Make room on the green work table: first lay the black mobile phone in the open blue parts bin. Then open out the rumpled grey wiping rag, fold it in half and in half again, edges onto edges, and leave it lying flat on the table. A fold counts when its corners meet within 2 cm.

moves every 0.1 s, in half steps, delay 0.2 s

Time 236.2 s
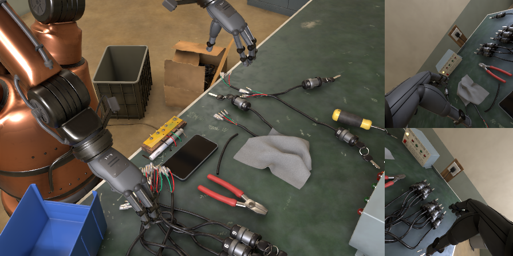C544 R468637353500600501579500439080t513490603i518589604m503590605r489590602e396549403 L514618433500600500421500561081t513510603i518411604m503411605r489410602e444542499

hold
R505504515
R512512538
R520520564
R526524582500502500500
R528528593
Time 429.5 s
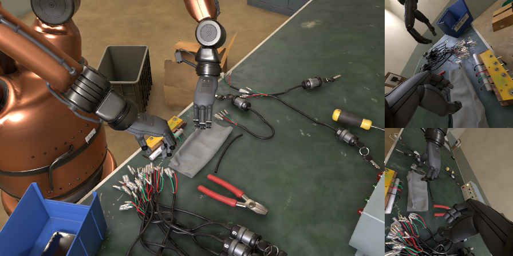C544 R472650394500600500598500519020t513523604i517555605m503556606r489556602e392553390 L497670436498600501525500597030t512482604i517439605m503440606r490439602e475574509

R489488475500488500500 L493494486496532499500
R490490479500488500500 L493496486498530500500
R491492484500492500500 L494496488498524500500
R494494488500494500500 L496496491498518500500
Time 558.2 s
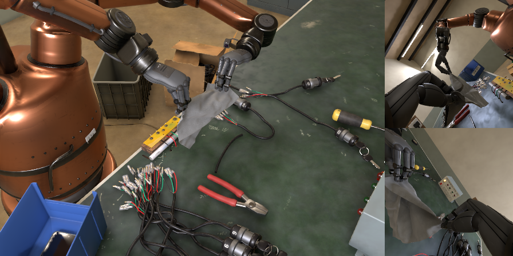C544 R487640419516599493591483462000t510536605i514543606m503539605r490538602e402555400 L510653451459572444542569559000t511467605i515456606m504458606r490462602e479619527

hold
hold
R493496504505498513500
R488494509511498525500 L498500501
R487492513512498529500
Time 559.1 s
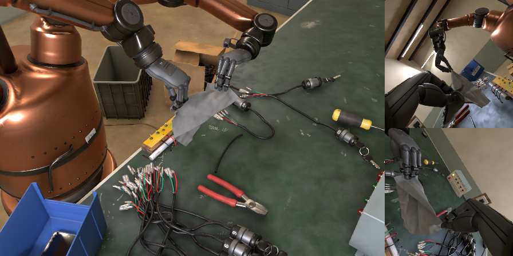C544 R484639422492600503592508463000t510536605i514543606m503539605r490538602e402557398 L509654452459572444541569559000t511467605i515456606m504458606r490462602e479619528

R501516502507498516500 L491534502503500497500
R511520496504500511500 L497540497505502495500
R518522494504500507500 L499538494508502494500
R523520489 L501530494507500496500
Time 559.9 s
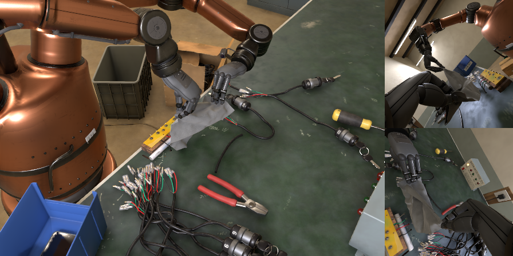C544 R488646420475596510590527467000t510536605i514543606m503539605r490538602e411568395 L508665451463578449545563563000t511467605i515456606m504458606r490462602e479622527

R529522482496496491500 L505520495508500494500
R524526483494496488500 L505518495508500494500
R523528483494496488500 L505520497508500494500
R521528482495498487500 L505518497507500496500
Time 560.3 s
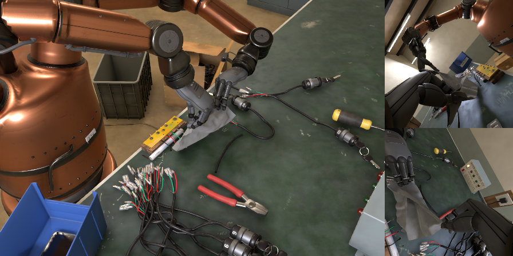C544 R495650416478597508592523469000t510536605i514543606m503539605r490538602e414573394 L509670450466581453548558566000t511467605i515456606m504458606r490462602e480622525

R518530484495498485500 L503514497507500496500
R516534485494498480500 L503512497505500495500
R514536485493500478500t504521492 L504512499505500497500
R509534486493500478500 L502512499
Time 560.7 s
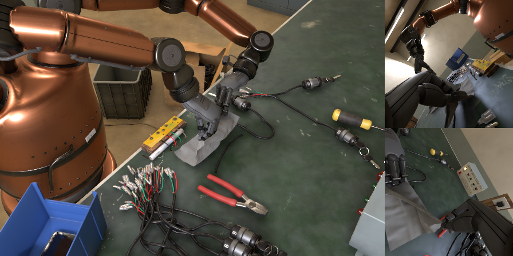C544 R500657413488599504595512470000t510536605i514543605m503538605r490538602e416575395 L510674449469585457550553569000t511467605i515456606m504458606r490462602e480622523

R507530489494500480500 L500510498502500499500
R501518494496500489500
L500500500
L500498500500500498500
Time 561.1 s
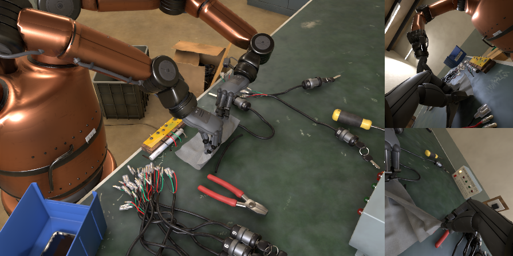C544 R503664410503600499595497470000t510536605i514543606m503538605r490538602e417575397 L511676449470586459550551570000t511467605i515456606m504458606r490462602e481623522

hold
hold
hold
hold
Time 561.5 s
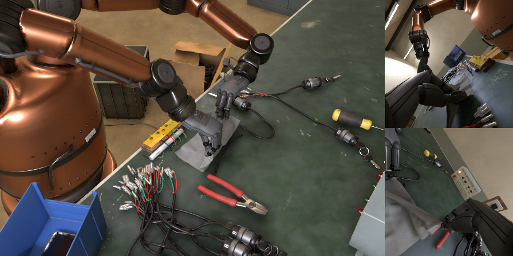C544 R502665410503600499595497470000t510536605i514543606m503538605r490538602e417575397 L511676449471587459551550570000t511467605i515456606m504458606r490462602e481622522

hold
R500498500
hold
hold
hold
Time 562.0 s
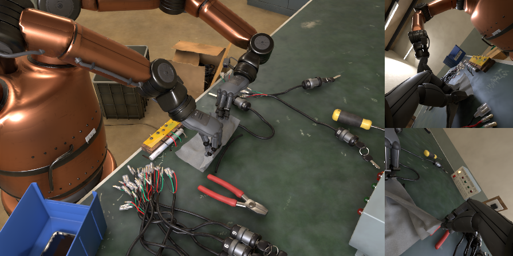C544 R503664410503600499595497470000t510536605i514543606m503538605r490538602e417575397 L511676449471587459551550570000t511467605i515456606m504458606r490462602e481622522

hold
hold
hold
hold
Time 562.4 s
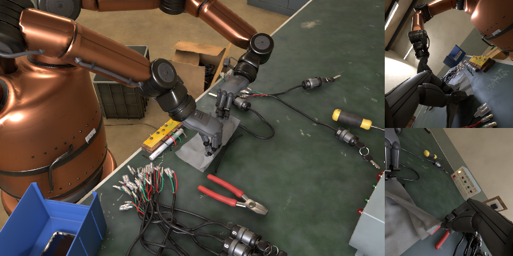C544 R503664410503600499595497470000t510536605i514543606m503538605r490538602e417575397 L511676449471587459551550570000t511467605i515456606m504458606r490462602e481622522

hold
hold
hold
hold
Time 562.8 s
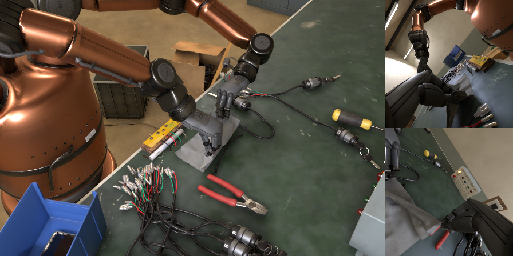C544 R503664410503600499595497470000t510536605i514543606m503538605r490538602e417575397 L511676449471587459551550570000t511467605i515456606m504458606r490462602e481622522

hold
hold
hold
hold
hold
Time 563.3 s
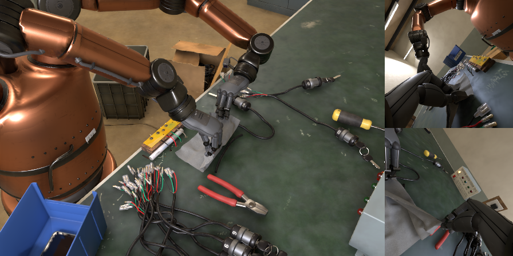C544 R503664410503600499595497470000t510536605i514543606m503538605r490538602e417575397 L511676449471587459551550570000t511467605i515456606m504458606r490462602e481622522

hold
hold
hold
hold
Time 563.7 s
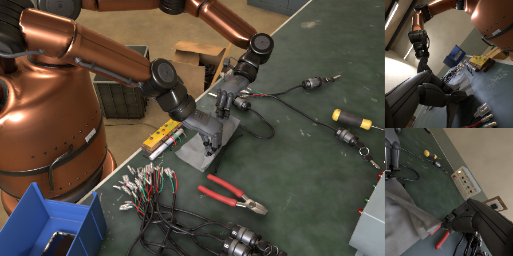C544 R503664410503600499595497470000t510536605i514543606m503538605r490538602e417575397 L511676449471587459551550570000t511467605i515456606m504458606r490462602e481622522

hold
hold
hold
hold
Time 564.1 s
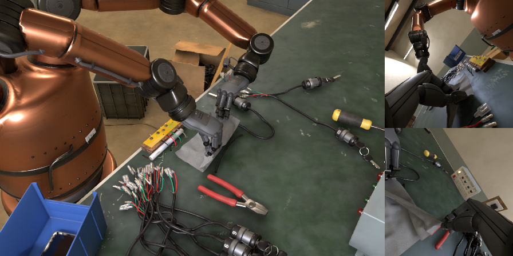C544 R503664410503600499595497470000t510536605i514543606m503538605r490538602e417575397 L511676449471587459551550570000t511467605i515456606m504458606r490462602e481622522

hold
hold
hold
hold
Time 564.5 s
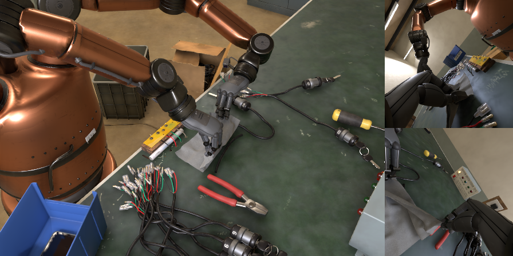C544 R503664410503600499595497470000t510536605i514543605m503538605r490538602e417575397 L511676449471587459551550570000t511467605i515456606m504458606r490462602e481622522

hold
hold
hold
hold
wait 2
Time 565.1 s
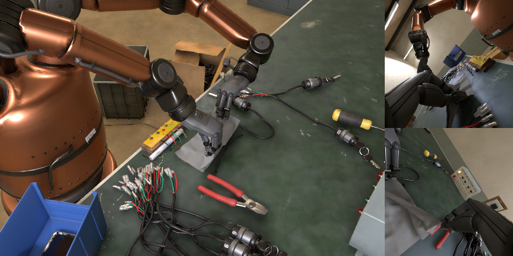C544 R503664410503600499595497470000t510536605i514543605m503538605r490538602e417575397 L511676449471587459551550570000t511467605i515456606m504458606r490462602e481622522

hold
hold
hold
hold
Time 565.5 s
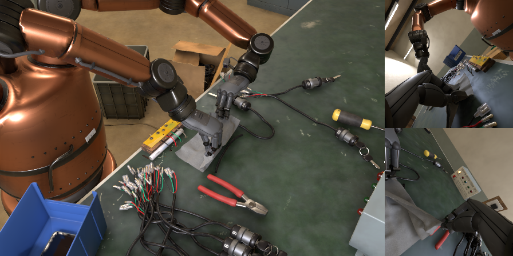C544 R503664410503600499595497470000t510536605i514543606m503538605r490538602e417575397 L511676449471587459551550570000t511467605i515456606m504458606r490462602e481622522

hold
hold
hold
hold
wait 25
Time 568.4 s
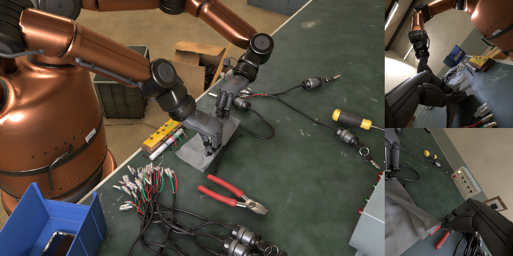C544 R503664410503600499595497470000t510536605i514543606m503538605r490538602e417575397 L511676449471587459551550570000t511467605i515456606m504458606r490462602e481622522

hold
hold
hold
hold
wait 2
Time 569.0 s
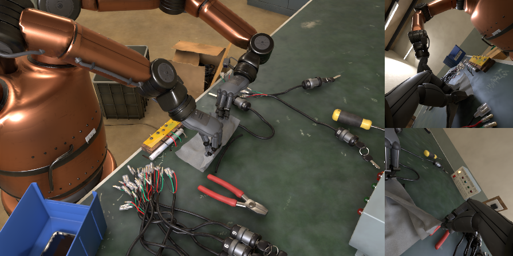C544 R503664410503600499595497470000t510536605i514543606m503538605r490538602e417575397 L511676449471587459551550570000t511467605i515456606m504458606r490462602e481622522

hold
hold
hold
hold
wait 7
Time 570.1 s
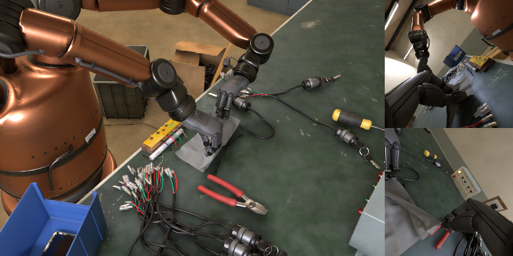C544 R503664410503600499595497470000t510536605i514543606m503538605r490538602e417575397 L511676449471587459551550570000t511467605i515456606m504458606r490462602e481622522

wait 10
R482504508494500488500
R465510519491500477500
R457514525491500475500
R461516526493500476500
R463518526494500480500
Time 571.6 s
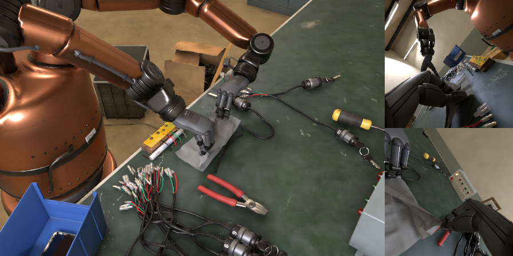C544 R497666413515599494594484470000t510536605i514543605m503538605r490538602e416573397 L511676449471587459551550570000t511467605i515456606m504458606r490462602e481622522

R465520529497500485500
R467522527498498491500
R470528524499496498500
R472530522500494500500
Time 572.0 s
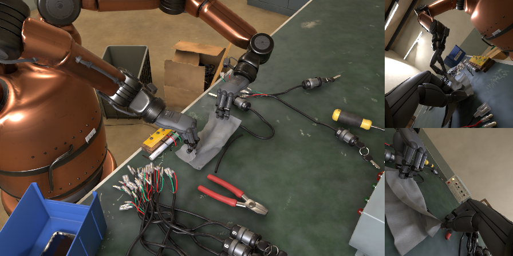C544 R490671418526596491592472471000t510536605i514543605m503538605r490538602e416576395 L511676449471587459551550570000t511467605i515456606m504458606r490462602e481622522

R475532521501492502500
R477532519501492504500
R482530516501494504500
R489520510501498504500
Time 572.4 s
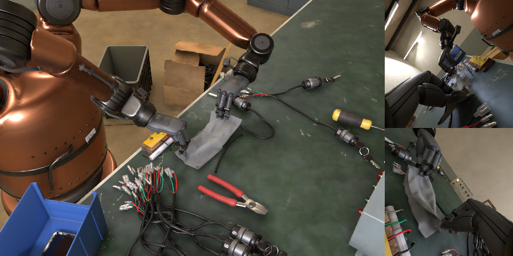C544 R484678423526596493593474476000t510536605i514543605m503538605r490538602e418580394 L511676449471587459551550570000t511467605i515456606m504458606r490462602e481622522

R498506501501500502500
hold
hold
R497504505499502498500
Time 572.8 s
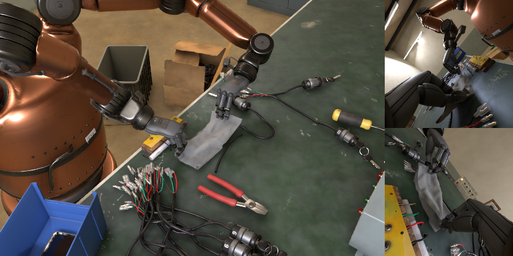C544 R483680424524597494594475477000t510536605i514543605m503538605r490538602e419581395 L511676449471587459551550570000t511467605i515456606m504458606r490462602e481622522

R495510511499506498500
R495514513500510498500
R495512511500510500500
R498508508
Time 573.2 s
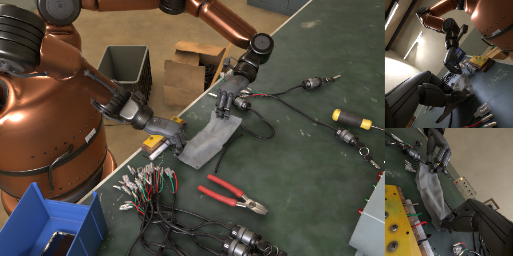C544 R482682425525597493593474473000t510536605i514543605m503538605r490538602e421584396 L511676449471587459551550570000t511467605i515456606m504458606r490462602e481622522

hold
hold
hold
Rt504518493i502489496m501497498r500501500
Rt503507497i503497499m500504500r499507500
